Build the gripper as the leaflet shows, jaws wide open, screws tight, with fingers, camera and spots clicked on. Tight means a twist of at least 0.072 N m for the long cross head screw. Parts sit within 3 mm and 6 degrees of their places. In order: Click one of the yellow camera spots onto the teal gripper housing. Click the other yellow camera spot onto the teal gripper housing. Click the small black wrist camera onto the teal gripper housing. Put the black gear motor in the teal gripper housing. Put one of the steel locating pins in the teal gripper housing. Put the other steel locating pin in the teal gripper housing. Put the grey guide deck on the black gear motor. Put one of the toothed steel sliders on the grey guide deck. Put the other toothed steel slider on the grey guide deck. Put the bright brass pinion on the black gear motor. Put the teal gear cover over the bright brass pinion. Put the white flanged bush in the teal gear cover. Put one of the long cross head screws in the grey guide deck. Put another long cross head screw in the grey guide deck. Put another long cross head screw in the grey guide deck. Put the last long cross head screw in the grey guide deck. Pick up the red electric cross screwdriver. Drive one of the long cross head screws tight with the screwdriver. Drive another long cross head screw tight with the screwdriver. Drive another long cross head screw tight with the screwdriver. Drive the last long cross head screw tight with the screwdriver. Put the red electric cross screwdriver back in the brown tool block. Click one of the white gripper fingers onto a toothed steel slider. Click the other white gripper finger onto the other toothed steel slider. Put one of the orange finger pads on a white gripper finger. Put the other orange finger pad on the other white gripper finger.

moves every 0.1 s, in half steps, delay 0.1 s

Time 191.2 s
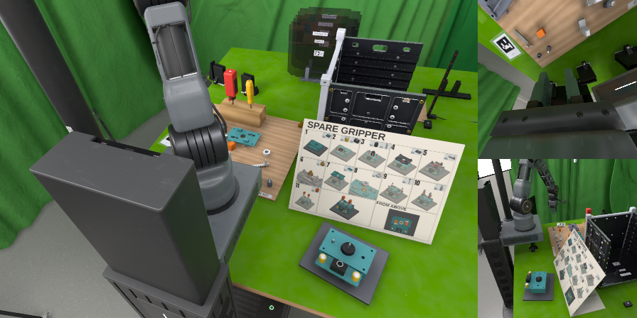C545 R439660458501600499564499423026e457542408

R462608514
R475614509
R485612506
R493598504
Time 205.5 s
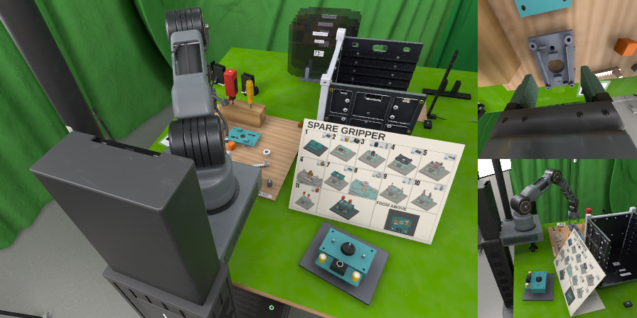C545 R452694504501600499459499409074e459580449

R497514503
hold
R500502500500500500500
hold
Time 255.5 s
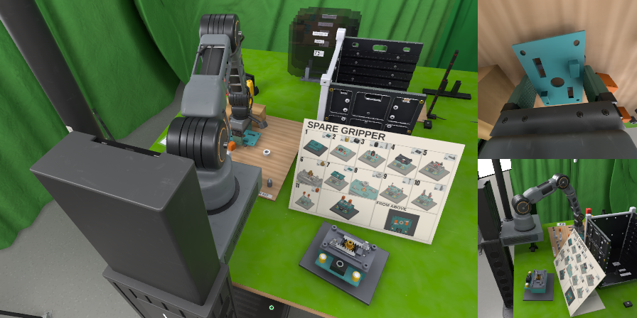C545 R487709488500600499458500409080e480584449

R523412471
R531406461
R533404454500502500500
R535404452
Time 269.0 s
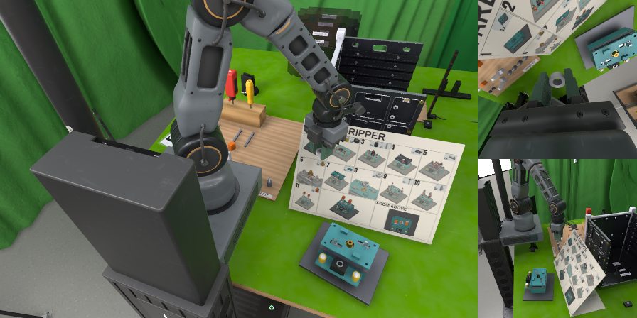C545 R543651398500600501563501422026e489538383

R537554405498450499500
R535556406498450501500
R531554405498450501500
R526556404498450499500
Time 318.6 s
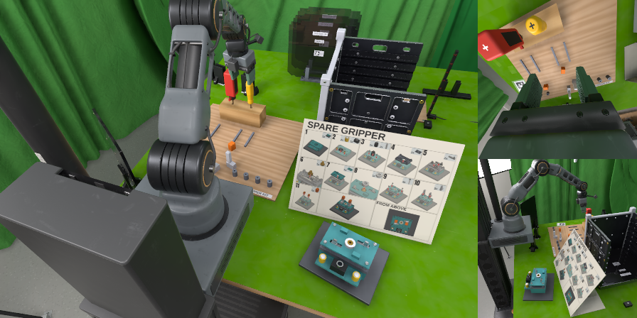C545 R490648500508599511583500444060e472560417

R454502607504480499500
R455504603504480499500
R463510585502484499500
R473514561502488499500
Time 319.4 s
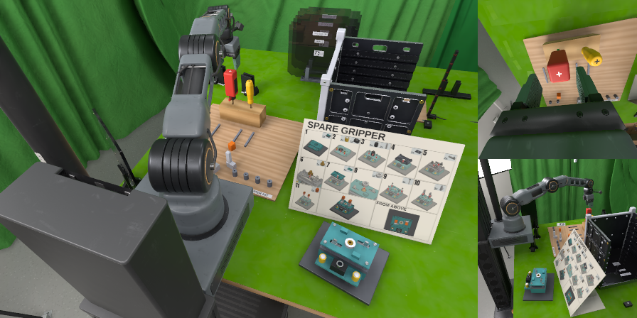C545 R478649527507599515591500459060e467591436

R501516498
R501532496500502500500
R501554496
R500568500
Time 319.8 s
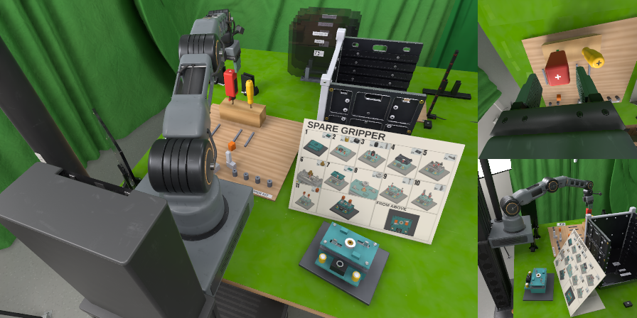C545 R478653527507599515591500458060e467590436

R500566500
R500554500
R500530500
hold
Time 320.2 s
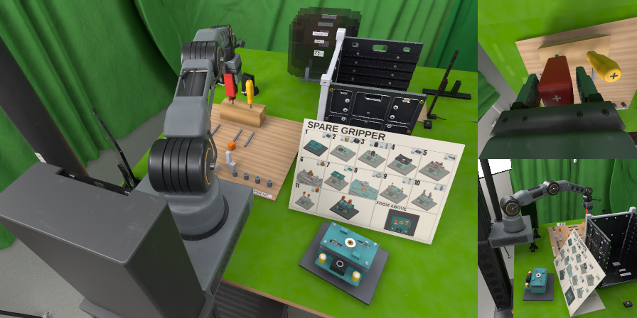C545 R478666526507599515591500458060e468595437

hold
R501498498502500499460
R500500500500500500460
R500500500500500500460
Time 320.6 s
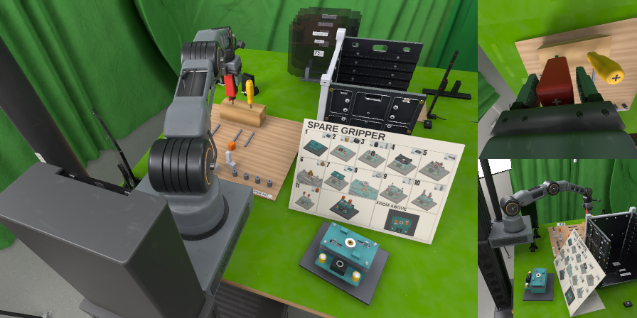C545 R478667526507599515591500458060e468596437

hold
R500498500500500500460
R500498500500500500460
R502498499500500500490
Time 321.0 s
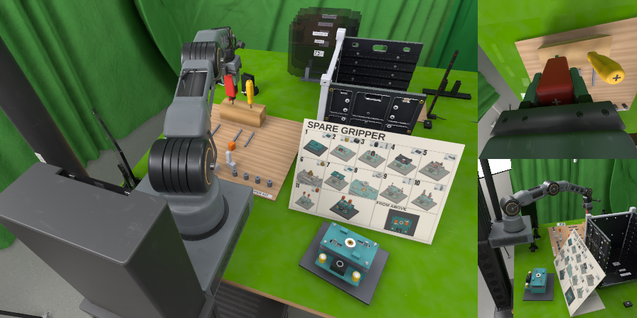C545 R478667527507599515591500458042e468596437

R502500499500502500490
R502500499500502500490
hold
hold
hold
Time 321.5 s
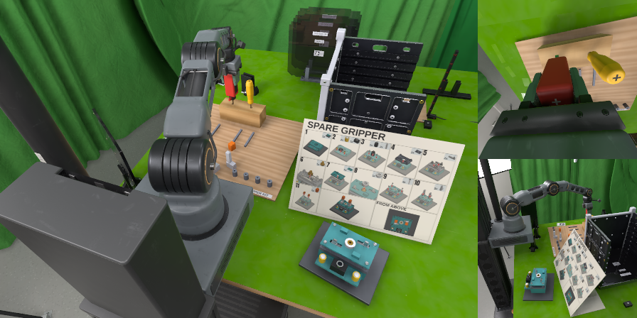C545 R478667527506599515591501458042e468596437

hold
R500484500
R500466500
R500442500
R499430498
R500428500
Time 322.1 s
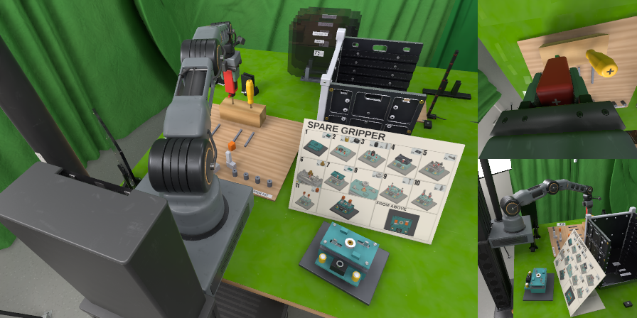C545 R478661527506599515591501458042e468593437

R500436500
R500462500
hold
R500498500
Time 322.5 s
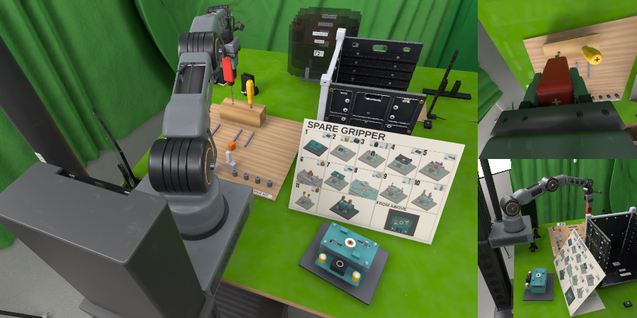C545 R478649527507599515591500458042e467589435

hold
R501496496
R507486481
R514474461
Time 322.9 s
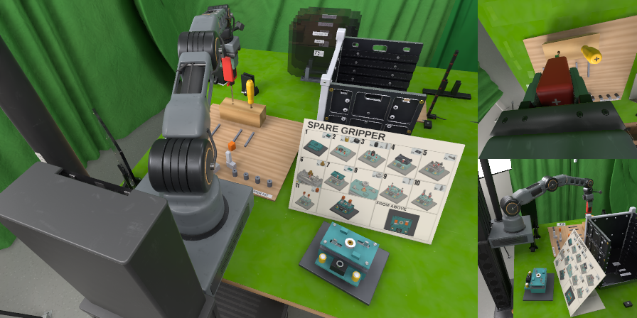C545 R478648526507599515591500458042e467588435

R525472431500502500500
R530480409
R533488398500502500500
R534492394500504500500
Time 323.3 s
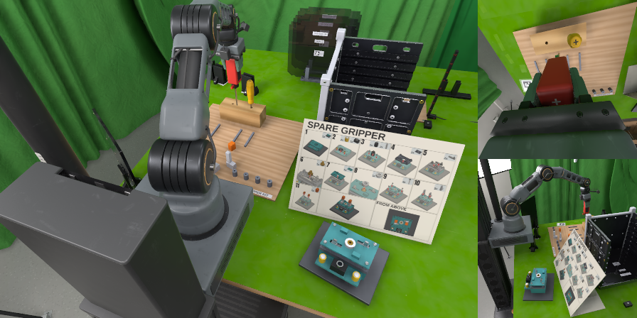C545 R483644514507599516590500457042e469570426

R533494392
R533494392498504499500
R534494394
R534494394498504501500
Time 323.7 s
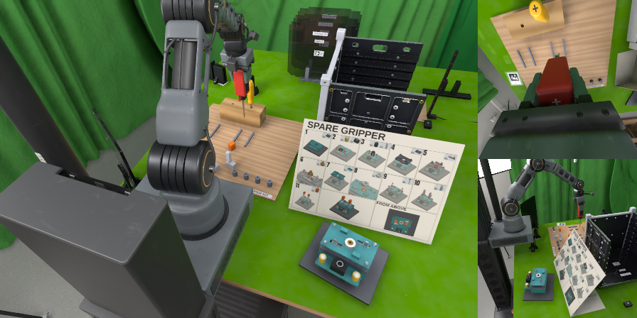C545 R491643489508598516589500454042e471553410

R534494394
R534494394498504501500
R534494396
R536494395500504500500
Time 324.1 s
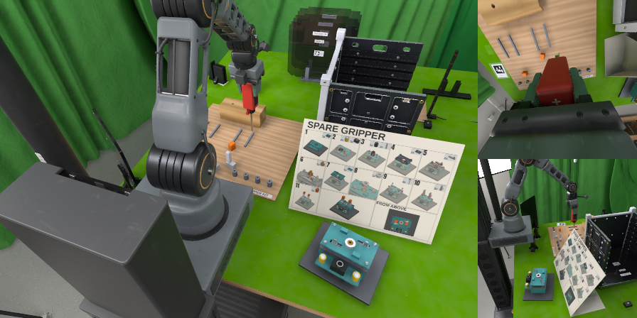C545 R497642469508598515588500452042e472544395

R536494395500504500500
R538494395498504501500
R539494397498504499500
R541494396
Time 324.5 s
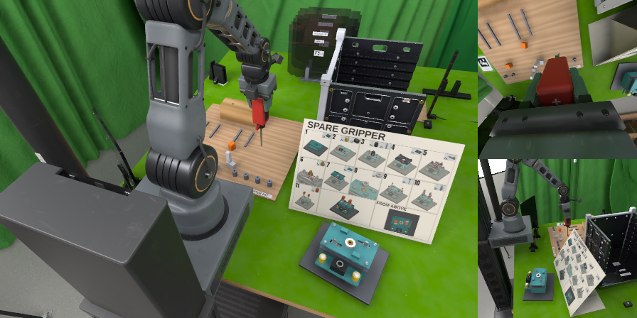C545 R505641444508598515587501450042e471538381

R543494397498504501500
R545494399
R548494400498504501500
R550494400
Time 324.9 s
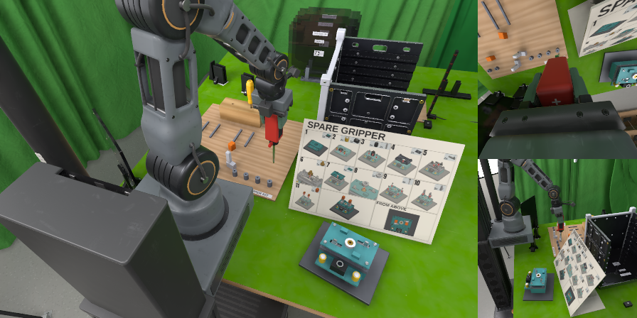C545 R514640423508599515585501448042e467536369

R552494399499504498500
R555494403
R559494404498504501500
R562494405
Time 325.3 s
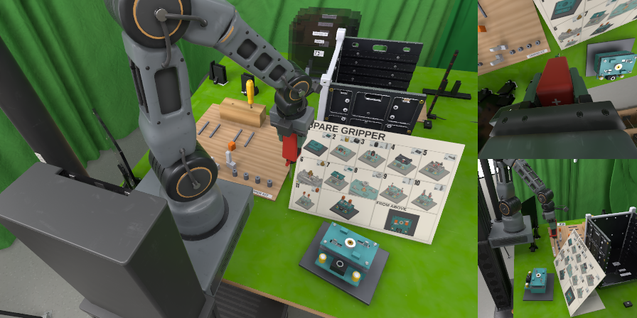C545 R525639402509598515584501446042e464535363

R566494406498504501500
R567494410
R569498411498504499500
R570502415
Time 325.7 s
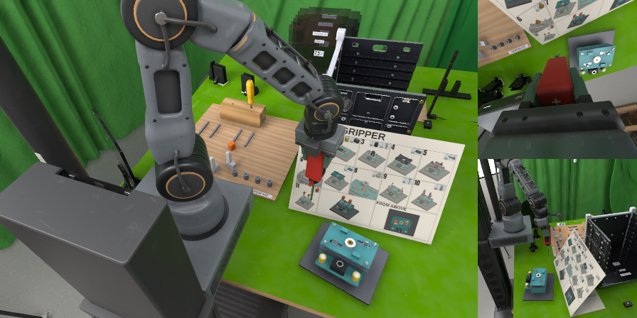C545 R536639385509598515583501444042e468535363

R564512429500502500500
R553520444500502500500
R531518469
R514512490
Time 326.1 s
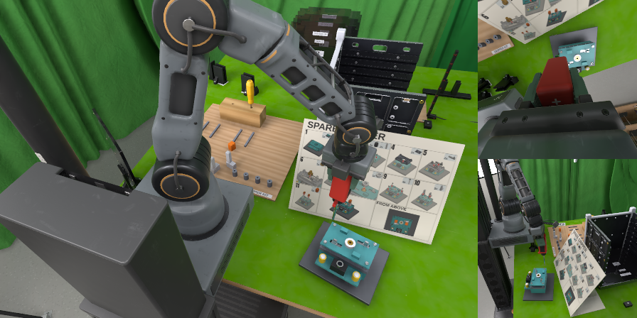C545 R550642369509598515582501442042e479537361

hold
hold
R500498500
hold
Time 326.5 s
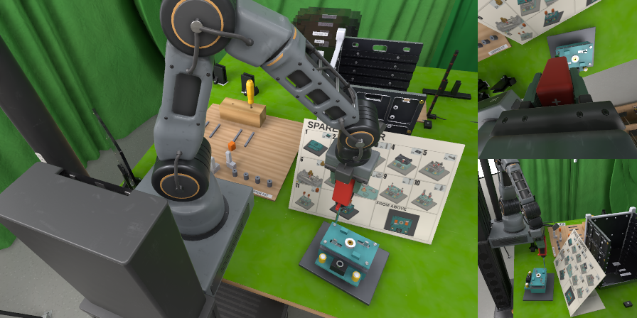C545 R551643369510598514582500442042e482538361

R500500500
R500504500
R500508500
R500508500
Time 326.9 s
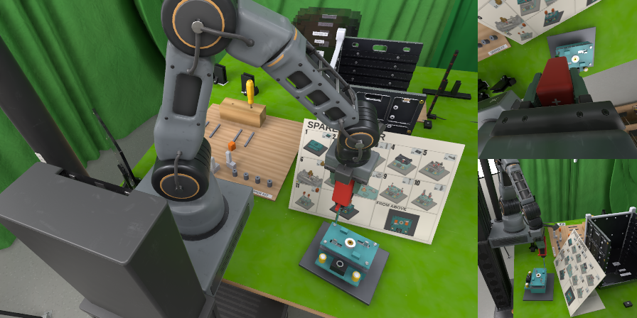C545 R550644369510598514582501442042e482538361

R500508500
R500510500
R500510500
R500512500
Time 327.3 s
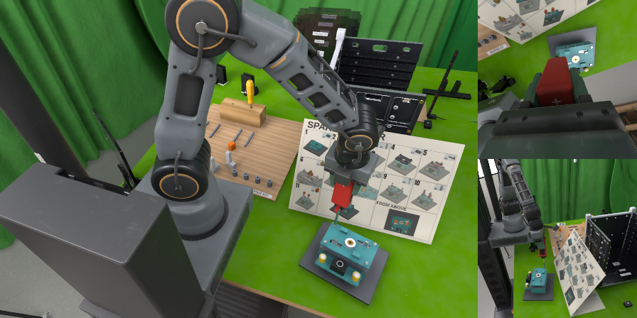C545 R550645369509599514582501442042e484538361

R500514500
hold
hold
hold
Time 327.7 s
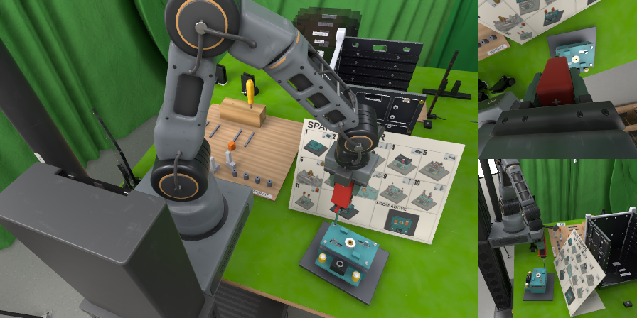C545 R550645369509598515582501442042e484538361

hold
hold
R501514502
hold
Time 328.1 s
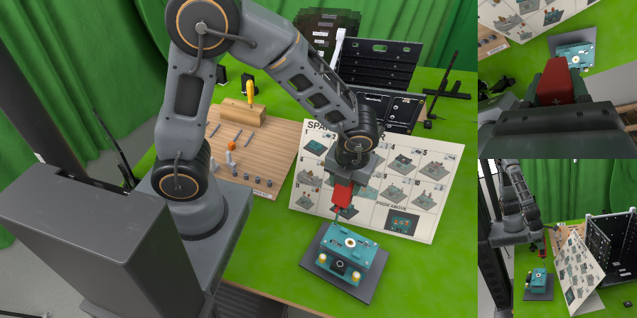C545 R550645369509598515582501442042e484538361

hold
hold
R500512500
hold
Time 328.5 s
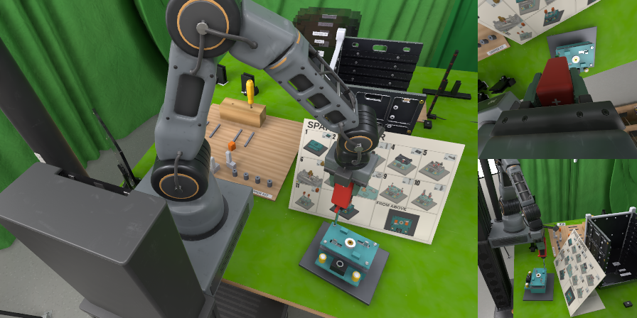C545 R550646369509599514582501442042e484539361

hold
hold
hold
hold
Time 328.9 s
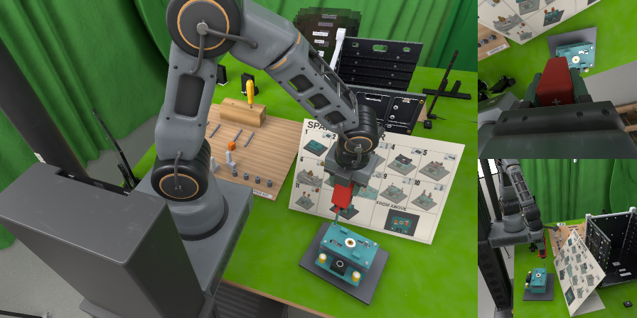C545 R550646369509598515582501442042e484539361

R501512502
hold
hold
hold
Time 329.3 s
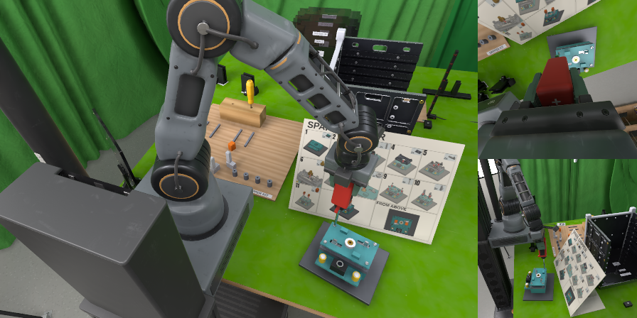C545 R550646369509599514582501442042e484539361

hold
hold
R500510500
hold
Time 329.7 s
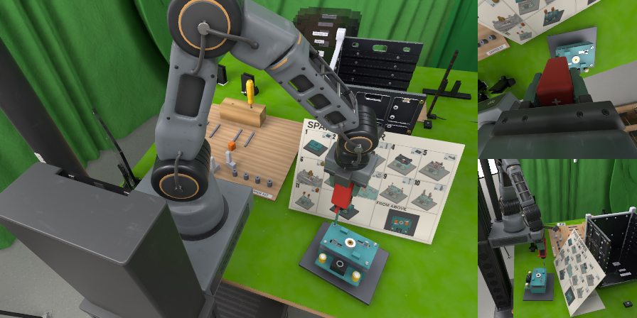C545 R550646369509599514582501442042e484539361

R500510500
hold
hold
hold
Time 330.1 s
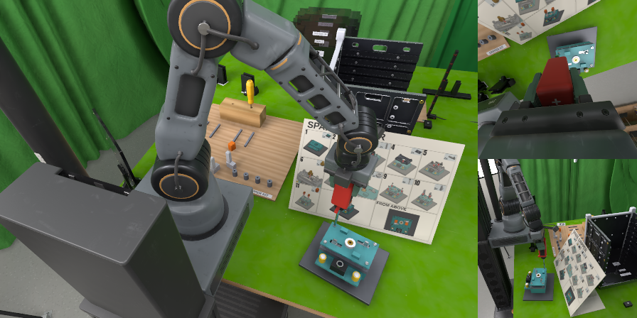C545 R550646369509598515582501442042e484539361

R500510500
hold
hold
hold
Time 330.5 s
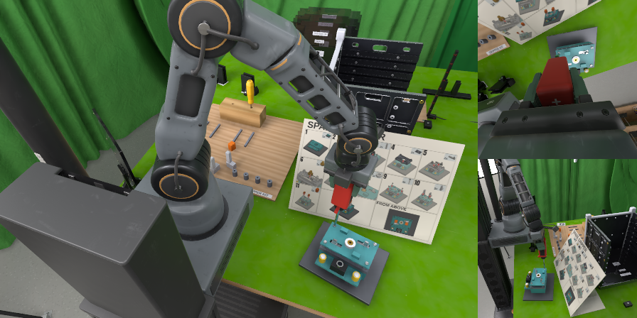C545 R550646369509598515582501443042e485539361

hold
hold
hold
hold
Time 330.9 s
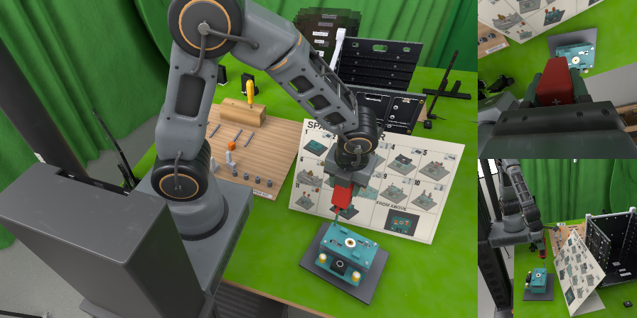C545 R550646369509598515583501444042e485539361

R501512502
hold
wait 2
R500506500500502500500
R500498500500500500500
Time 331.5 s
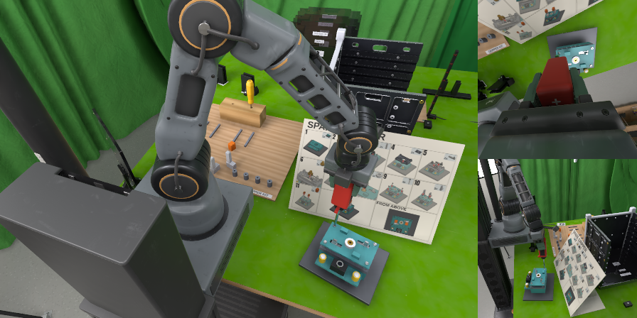C545 R550646369509599515583501444042e485539361

R500488500
R497474495
R481456474
R463454448500504500500
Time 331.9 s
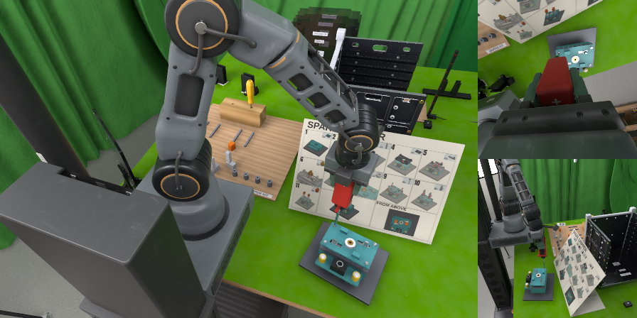C545 R550643368509599515583501444042e483538361

R457486439
R463514446
R477522469
R491516488500502500500
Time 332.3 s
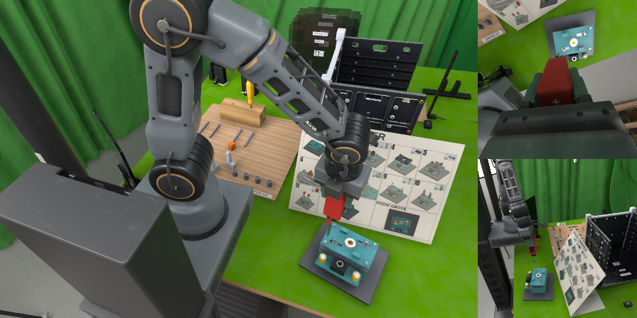C545 R542642357510598515582501443042e474536359

hold
hold
hold
R501504502
R501508502
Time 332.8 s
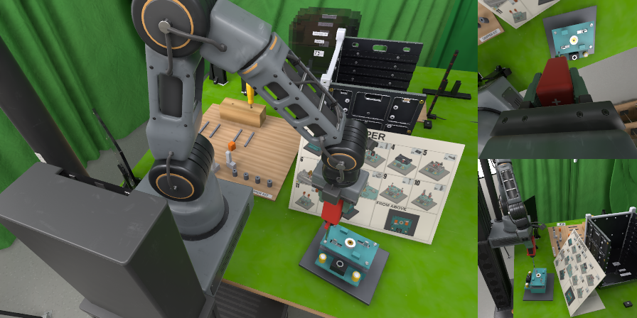C545 R541643356510598515581501442042e475536359

R500510500
R499510498
R500510500
R500510500500500500500
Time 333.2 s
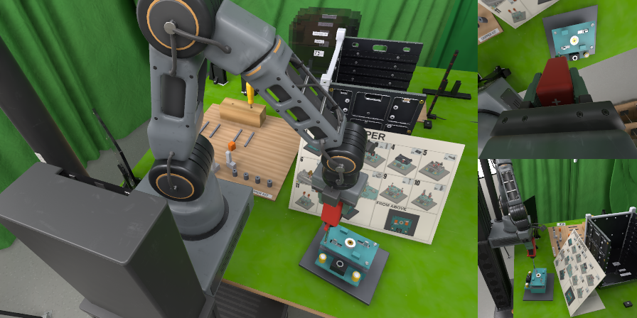C545 R541645356510598515581501442042e477537358

R501512502
hold
hold
R500512500
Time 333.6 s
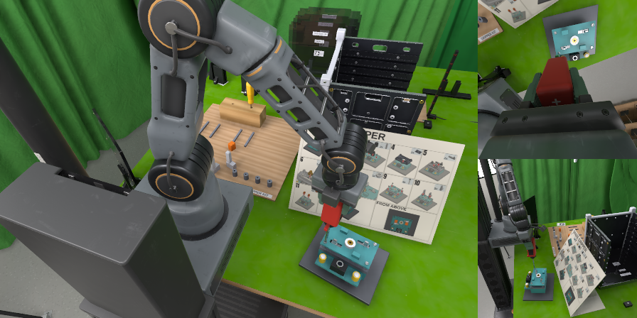C545 R542645356509599514581501442042e477537358

hold
hold
R501512502
hold
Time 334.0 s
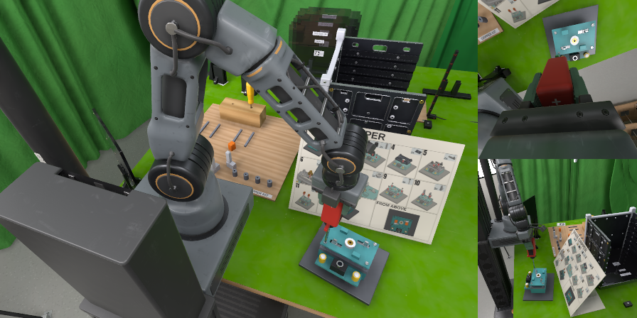C545 R542646356509598515581501442042e477537358

hold
R500512500
hold
hold
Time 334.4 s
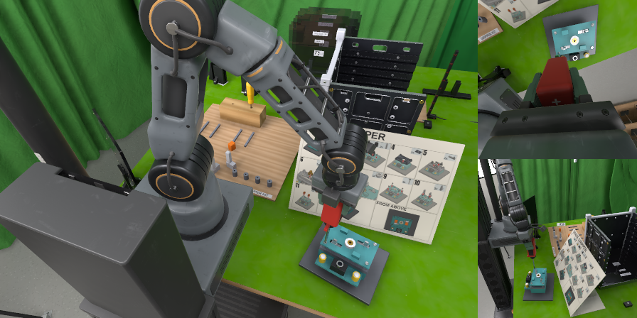C545 R542646356509598515581501442042e478537358

R501512502
hold
hold
hold
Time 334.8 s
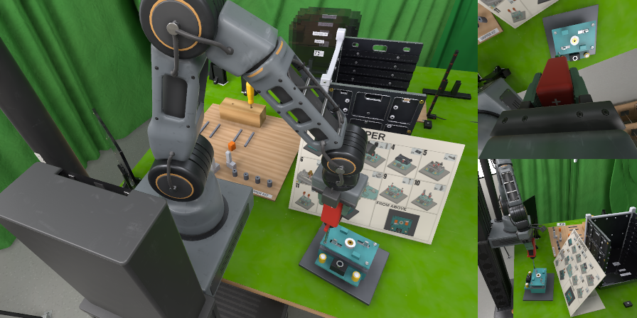C545 R542646356509599515581501442042e478537358

hold
hold
hold
hold
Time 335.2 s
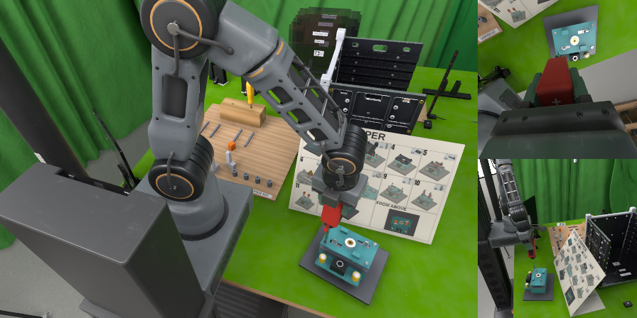C545 R542646356509599515581501442042e478537358

R500510500
hold
hold
R501510502
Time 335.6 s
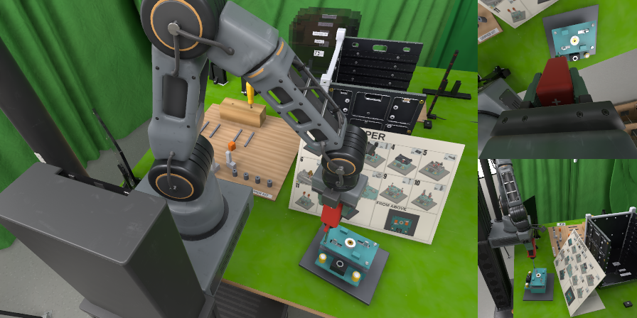C545 R542646356509598515581501442042e478537358

hold
hold
hold
hold
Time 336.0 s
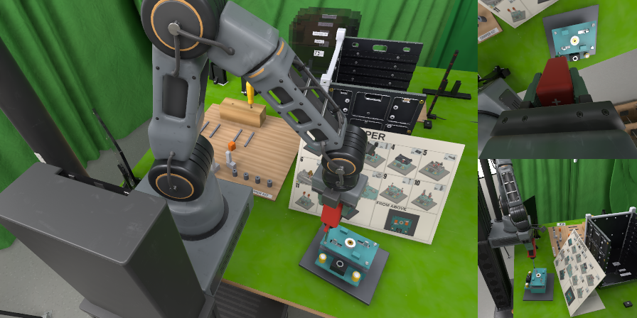C545 R542646356509599515582501442042e478537358

R500510500
hold
hold
hold
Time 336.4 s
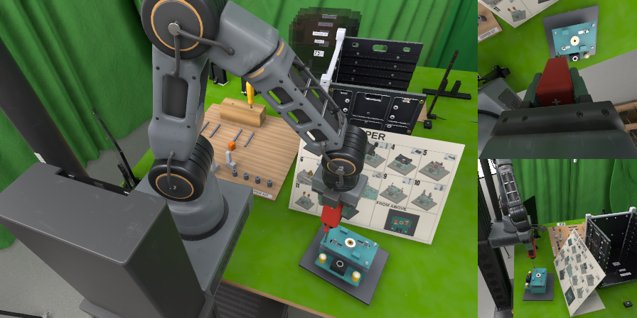C545 R542646356509598515582501443042e478537358

hold
R501512502
hold
hold
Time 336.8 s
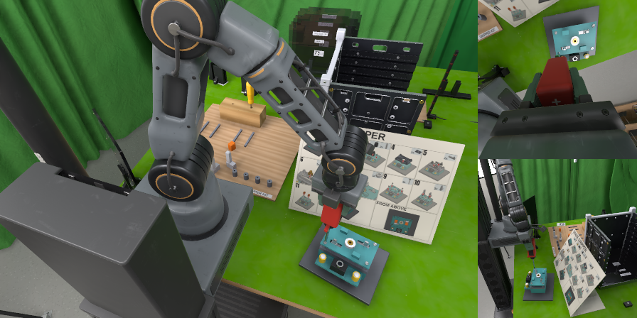C545 R542646356509598515583501444042e478537358

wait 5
R500506500499502498500
R500500500499500498500
R500488500
R502474499
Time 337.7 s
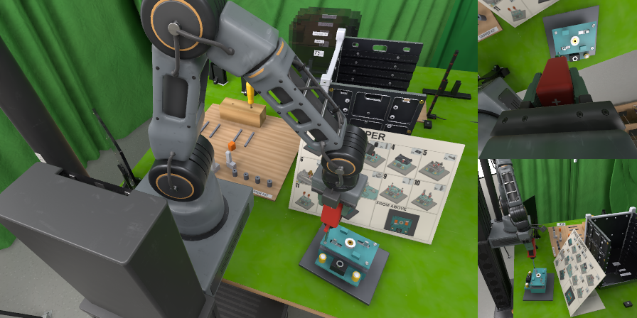C545 R541646356509598515583501444042e478537358

R516454490
R529448478
R550466464
R564486454501502502500
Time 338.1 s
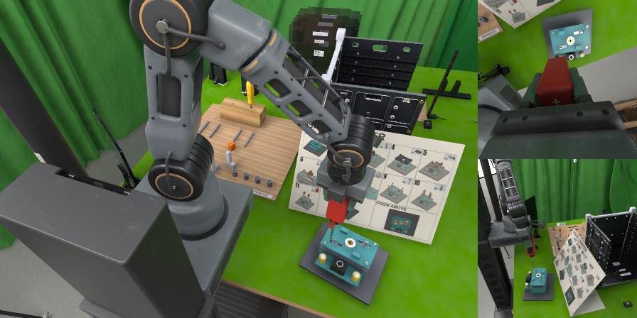C545 R545639354510598514582500443042e475536358

R571500450
R570510450
R556520460
R538526471499502498500
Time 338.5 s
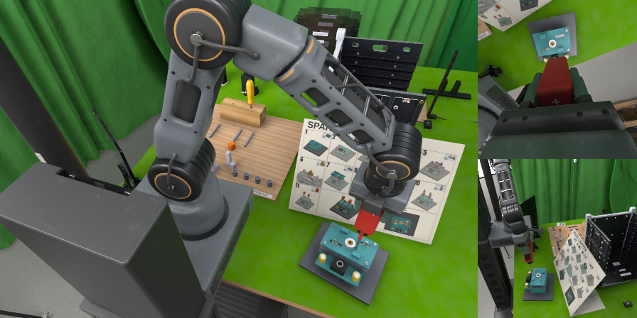C545 R557638346509598515582501443042e487540354

R519522487
R505514497
R500506500
hold
